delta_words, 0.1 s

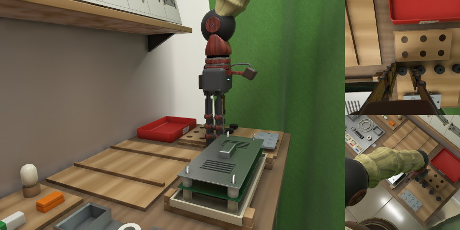R 114 205 622, 1 100 0, 47 0 88, 38. Camera 1056, -1 22 97, 100 3 0

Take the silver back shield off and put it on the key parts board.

R up 4
